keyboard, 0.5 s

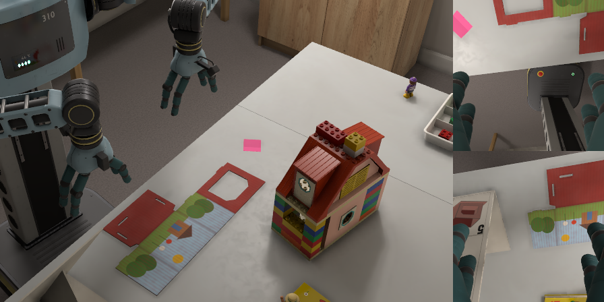R -241 876 839, 0 100 0, 69 0 72, 112, tips 19 -66 131, 19 66 131, -19 66 131, -19 -66 131. L -65 875 1158, 0 100 0, -69 0 -72, 112, tips 19 66 131, 19 -66 131, -19 -66 131, -19 66 131. Base. Camera 1111, 2 67 74, 100 -3 0

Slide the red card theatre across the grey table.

R> d1 w1 L> d1 w1 B 87 68 2.1
